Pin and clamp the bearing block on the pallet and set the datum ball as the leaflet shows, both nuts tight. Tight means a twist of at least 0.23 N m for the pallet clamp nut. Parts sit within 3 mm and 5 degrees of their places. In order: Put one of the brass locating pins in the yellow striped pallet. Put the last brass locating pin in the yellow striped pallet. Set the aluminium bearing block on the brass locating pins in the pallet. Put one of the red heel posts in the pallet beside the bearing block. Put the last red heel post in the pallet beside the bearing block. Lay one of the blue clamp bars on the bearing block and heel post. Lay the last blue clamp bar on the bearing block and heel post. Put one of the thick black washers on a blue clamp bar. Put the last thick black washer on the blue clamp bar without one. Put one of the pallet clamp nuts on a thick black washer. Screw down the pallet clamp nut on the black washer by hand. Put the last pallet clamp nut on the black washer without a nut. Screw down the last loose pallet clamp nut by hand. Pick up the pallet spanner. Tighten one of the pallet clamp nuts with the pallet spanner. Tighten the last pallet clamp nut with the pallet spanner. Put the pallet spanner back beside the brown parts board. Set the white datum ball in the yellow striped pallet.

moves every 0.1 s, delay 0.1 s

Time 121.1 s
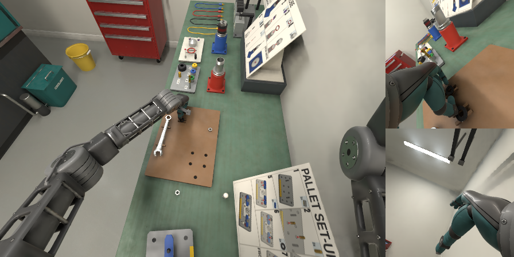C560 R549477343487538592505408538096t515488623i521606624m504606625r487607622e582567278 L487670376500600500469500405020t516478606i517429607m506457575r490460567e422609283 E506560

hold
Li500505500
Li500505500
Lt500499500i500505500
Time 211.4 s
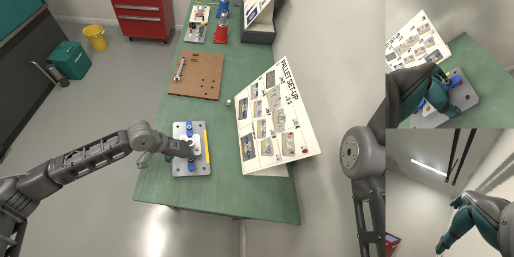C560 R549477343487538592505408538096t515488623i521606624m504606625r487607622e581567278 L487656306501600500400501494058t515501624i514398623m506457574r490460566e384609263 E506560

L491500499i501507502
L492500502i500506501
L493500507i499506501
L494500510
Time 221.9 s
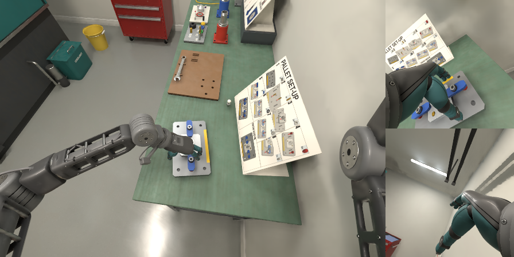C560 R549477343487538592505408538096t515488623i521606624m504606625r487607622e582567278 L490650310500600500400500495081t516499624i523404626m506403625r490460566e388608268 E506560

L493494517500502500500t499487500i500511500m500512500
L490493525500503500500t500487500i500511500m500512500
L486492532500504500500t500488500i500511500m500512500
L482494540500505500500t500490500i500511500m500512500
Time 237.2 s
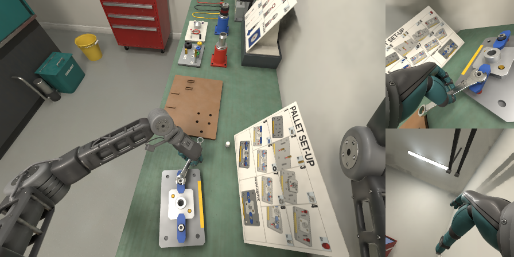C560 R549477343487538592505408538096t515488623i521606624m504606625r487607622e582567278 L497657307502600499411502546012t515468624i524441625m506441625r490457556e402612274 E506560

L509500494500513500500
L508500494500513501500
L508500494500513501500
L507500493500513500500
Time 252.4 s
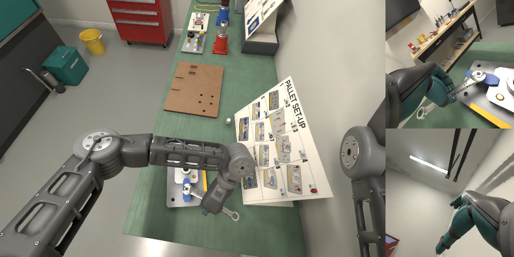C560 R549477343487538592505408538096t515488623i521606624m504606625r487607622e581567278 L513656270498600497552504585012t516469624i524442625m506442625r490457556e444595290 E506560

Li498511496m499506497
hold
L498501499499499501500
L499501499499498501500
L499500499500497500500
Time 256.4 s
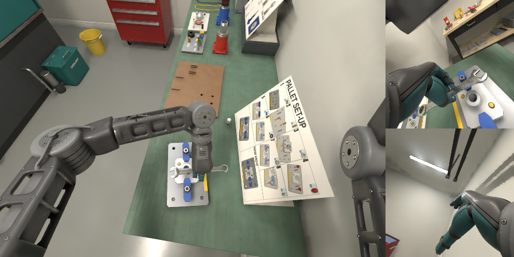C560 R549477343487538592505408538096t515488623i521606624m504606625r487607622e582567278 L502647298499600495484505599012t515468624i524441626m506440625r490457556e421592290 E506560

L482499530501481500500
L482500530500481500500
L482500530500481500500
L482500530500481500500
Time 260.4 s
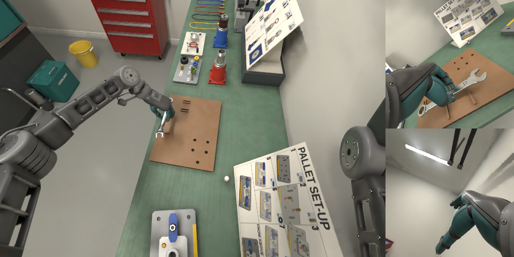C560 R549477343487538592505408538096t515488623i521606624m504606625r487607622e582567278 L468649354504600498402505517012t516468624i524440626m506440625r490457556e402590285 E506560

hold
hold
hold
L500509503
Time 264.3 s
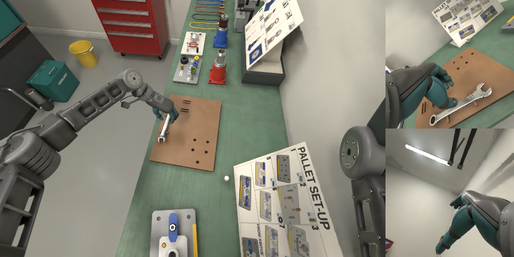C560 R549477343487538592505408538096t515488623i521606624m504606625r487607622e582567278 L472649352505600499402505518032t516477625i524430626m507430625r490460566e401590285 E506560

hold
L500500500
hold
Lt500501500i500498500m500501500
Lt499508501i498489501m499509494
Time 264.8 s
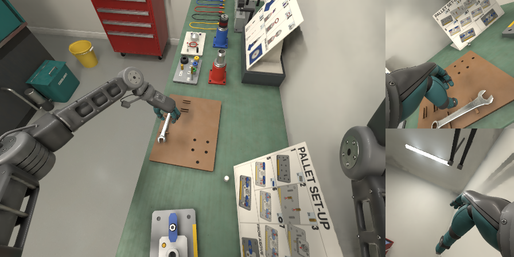C560 R549477343487538592505408538096t515488623i521606624m504606625r487607622e582567278 L473648351506600499402506518032t516477625i524430626m507430625r490460566e401590285 E506560

Lt499520501i496477501m498519479
Lt500529499i494473499m499524461
Lt500526497i494477497m501516460
Li495487497m501504477
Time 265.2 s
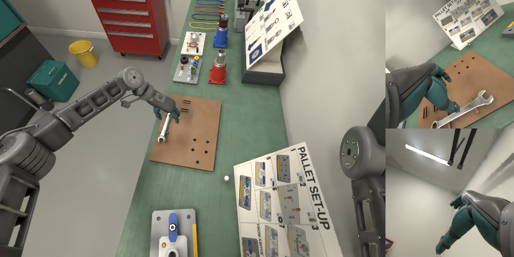C560 R549477343487538592505408538096t515488623i521606624m504606625r487607622e582567278 L472648351506600499402506518058t515501625i519403626m505454593r490460566e401590285 E506560

Lm501502491
Lm500500495
hold
hold
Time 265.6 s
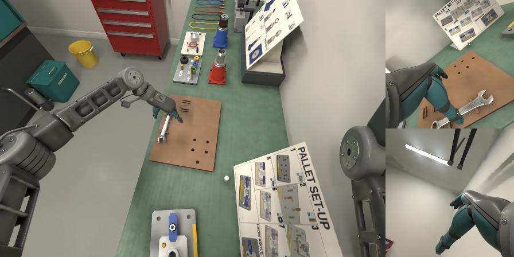C560 R549477343487538592505408538096t515488623i521606624m504606625r487607622e582567278 L472648351506600499402506518071t515512623i515394624m506456575r490460566e401590285 E506560

hold
L503499496500501500500t500496501i500504501
L507498492501502500500t500483502i500518502
L511498489502504500500
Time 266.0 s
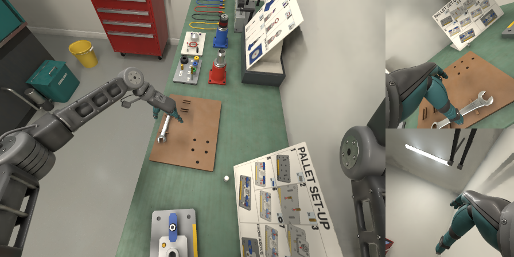C560 R549477343487538592505408538096t515488623i521606624m504606625r487607622e582567278 L474647350506600500402506519062t515506624i515402625m506456574r490460566e400590284 E506560

L514498485503505499500t500487500i500513500
L519497479504507499500t500491500i500511500
L524496473505509499500t500489500i500512500e495498498
L530496467506511499500t500488500i500512500e497498499
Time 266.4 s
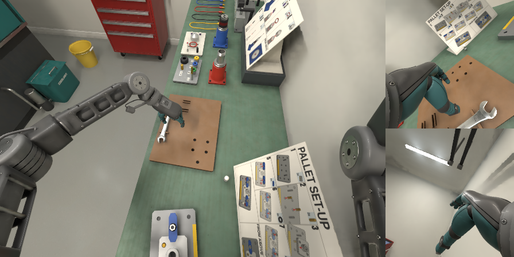C560 R549477343487538592505408538096t515488623i521606624m504606625r487607622e582567278 L482646341507600505405505529036t515489625i515420626m506456574r490460566e398590283 E506560

L534496464507512498500t500490500i500512500e499499500
L535498461507513498500t500491500i500505500
L536499460506513497500t500492500i500506500
L536500460506513497500t501496499i501507499
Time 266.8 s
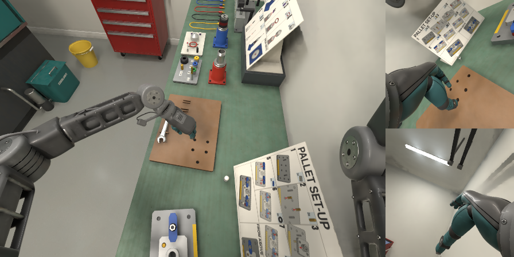C560 R549477343487538592505408538096t515488623i521606624m504606625r487607622e582567278 L496645326511599513412503546019t515477625i515430626m506456574r490460566e399591283 E506560

L536500461507513497500t501497500i500503500
L535500462507513496500t501492498i501507498m500500499r500500499e511503504
L535500461506513496500t500499500i499499500m500501500r501500500e514503505
L534502461506513496500m500500501r500500501e516505505
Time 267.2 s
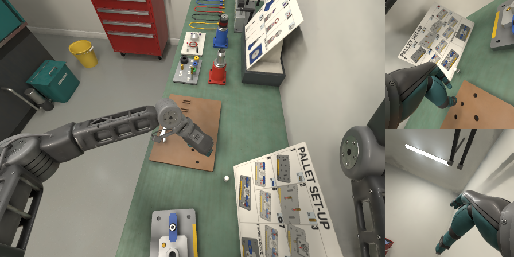C560 R549477343487538592505408538096t515488623i521606624m504606625r487607622e582567278 L511645310518596520422502562009t516471624i516436624m506456574r490460566e404593285 E506560

L535503462506513496500m500500501r500500501e519507505
L532504465505512496500e519508504
L528504470504510496500e518507504
L522505475503508496500
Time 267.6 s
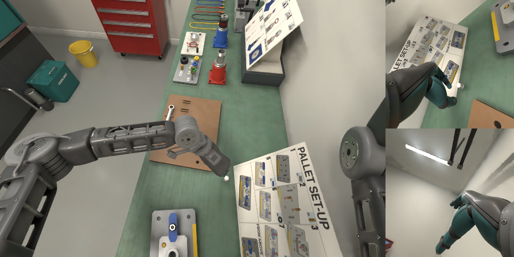C560 R549477343487538592505408538096t515488623i521606624m504606625r487607622e582567278 L525647296527593524434501575014t515474624i515433625m506456574r490460567e412595287 E506560

L517504481503507497500
L510501489
L504500496
hold
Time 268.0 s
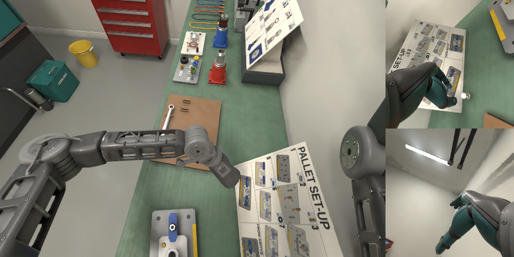C560 R549477343487538592505408538096t515488623i521606624m504606625r487607622e581567278 L530647290531592524438500579014t515474624i515433625m506456574r490460567e415597288 E506560

hold
L502510502t500502500i500498500
L504520503
L505527502499501500500i500498500
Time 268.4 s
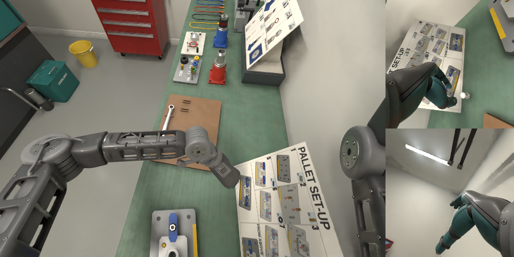C560 R549477343487538592505408538096t515488623i521606624m504606625r487607622e582567278 L531651291531592524438500579016t515475624i515432625m506456574r490460567e416599287 E506560

L504528501
L502526501
L501521501
L500515501e502504498
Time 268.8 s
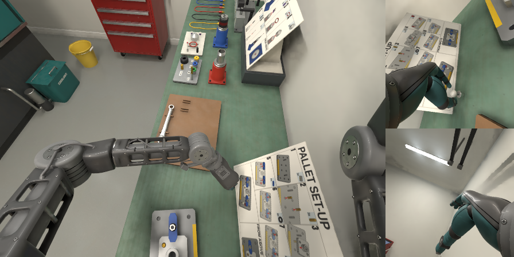C560 R549477343487538592505408538096t515488623i521606624m504606625r487607622e582567278 L532662291531592523439501579017t515476624i515431625m506456574r490460567e419604285 E506560

L500511500e501501499
hold
L500502500
L500500500
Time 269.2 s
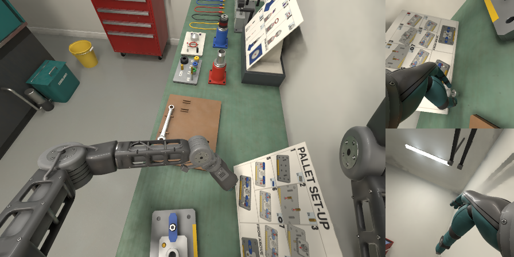C560 R549477343487538592505408538096t515488623i521606624m504606625r487607622e582567278 L532665291531592523439501579017t515476624i515431625m506456574r490460567e419605285 E506560

hold
Lt500495500i500504500
hold
Lt500495500i500504500
Lt500496500i500504500
Lt500496500i500504500
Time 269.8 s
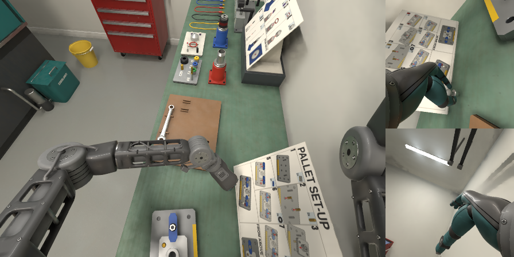C560 R549477343487538592505408538096t515488623i521606624m504606625r487607622e582567278 L532665291531592523439501579010t515470624i516435625m506456574r490460567e419605285 E506560

Li500504500
Lt500496500i500505500
Lt500496500i500505500
Lt499496500i500505500
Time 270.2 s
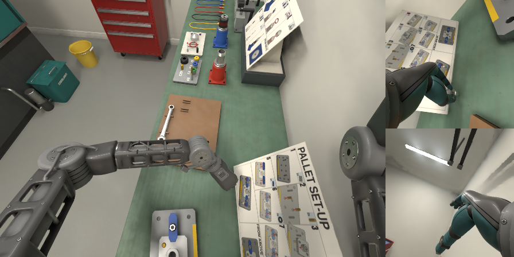C560 R549477343487538592505408538096t515488623i521606624m504606625r487607622e582567278 L532665291531592523439501579002t515466624i516440626m506456574r490460567e419605285 E506560

Lt500496500i501505500
Lt500497500
Lt501496498i501505498m500500499r500500499
Lt501494498i501506498m500500497r500500497
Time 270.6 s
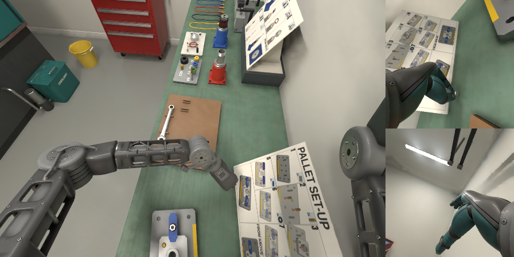C560 R549477343487538592505408538096t515488623i521606624m504606625r487607622e582567278 L532665291531592523439501579000t515464625i516444626m506456574r490460566e419605285 E506560

Lt501493498i501506498
Lm500500497r500500497
Lm500500497r500500497
hold
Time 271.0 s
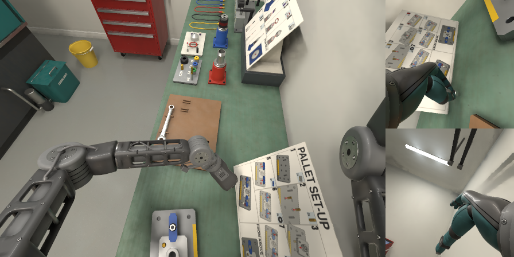C560 R549477343487538592505408538096t515488623i521606624m504606625r487607622e582567278 L532665291531592523439501579000t515463624i517444626m506456571r490460563e419605285 E506560

Li500507498m500500497r500499497
L500498500
L500495500
L500491500
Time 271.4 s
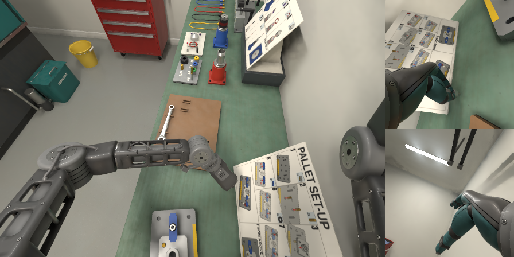C560 R549477343487538592505408538096t515488623i521606624m504606625r487607622e582567278 L532664291531592523439501579000t515463624i516445626m506456567r490459559e419604285 E506560

L500488500
L499484500t501495499i501504499
L496479499
L488474498r500500501
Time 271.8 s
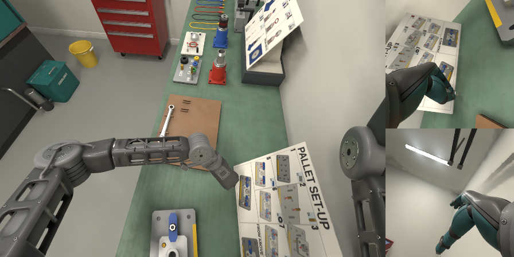C560 R549477343487538592505408538096t515488623i521606624m504606625r487607622e582567278 L531658291531592523439501579000t515463625i516444626m506456567r490459559e417602286 E506560

L479471496500501500500
L467475494500502500500
L458482492500503500500e460486491
L453492491500503500500
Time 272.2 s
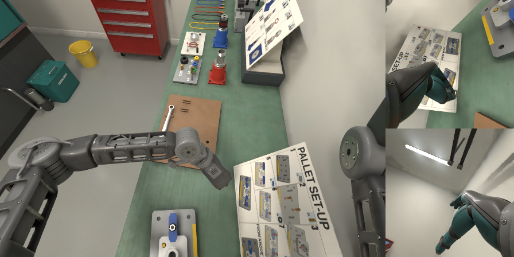C560 R549477343487538592505408538096t515488623i521606624m504606625r487607622e582567278 L519647289532592523441500581000t516463625i516444626m506456567r490459560e405596284 E506560

L452500490499503500500
L456506491499503500500
L462508492499503501500i500506498
L478506496i500505498
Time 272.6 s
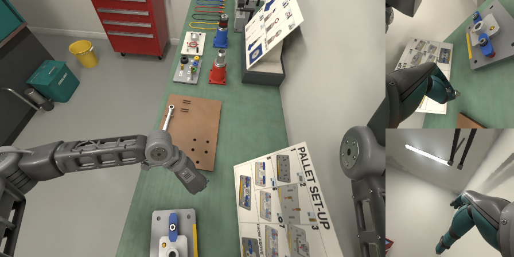C560 R549477343487538592505408538096t515488623i521606624m504606625r487607622e582567278 L501649285533592521444501583000t516463625i516444626m506456567r490459560e388595276 E506560

L492502499
L500500500m500500501
hold
B499500500
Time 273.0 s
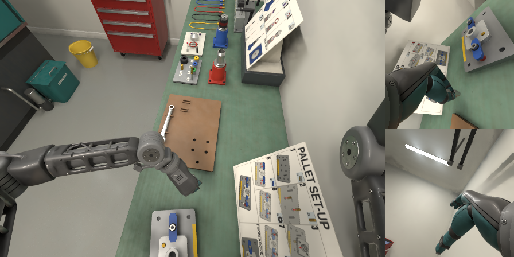C560 R549477343487538592505408538096t515488623i521606624m504606625r487607622e582567278 L498649284533592521445501583000t516463625i516445626m506456568r490459560e387595274 E506560

B490500500
B475501500
B460501501
B451501501
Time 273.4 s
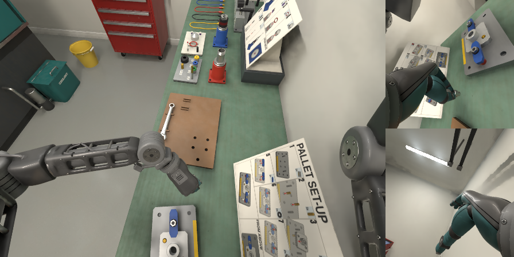C560 R549477343487537592505408538096t515488623i521606624m504606625r487607622e582567277 L498649285532592521445501583000t516463625i516445626m506456568r490459560e387595274 E506560

B450501501
B457502500
B472501500
hold
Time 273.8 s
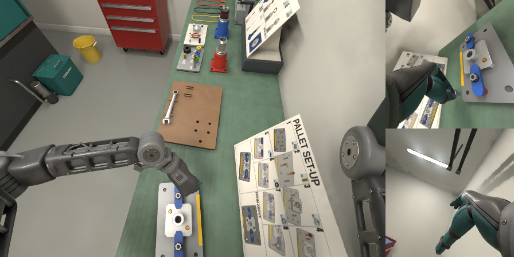C560 R549477343487538592505408539096t515488623i521606624m504606625r487607622e582567278 L498650284532592521445501583000t516463625i516445626m506456568r490459560e387594275 E506560

hold
hold
hold
hold
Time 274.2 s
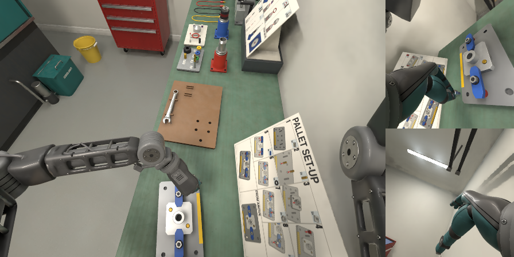C560 R549477343487538592505408538096t515488623i521606624m504606625r487607622e582567278 L498649284533592521445501583000t516463625i516445626m506456568r490459560e387595274 E506560

hold
hold
hold
L500508499
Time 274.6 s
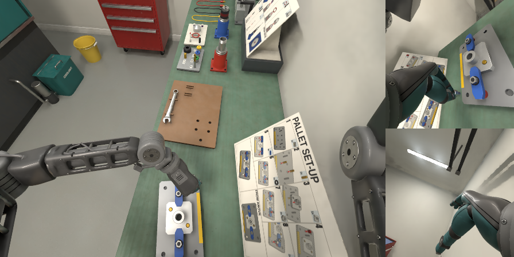C560 R549477343487538592505408538096t515488623i521606624m504606625r487607622e582567278 L499649284533592521445501583000t516463625i516445626m506456568r490459560e387595274 E506560

L501517500
L501520499
L500517499
L499510500
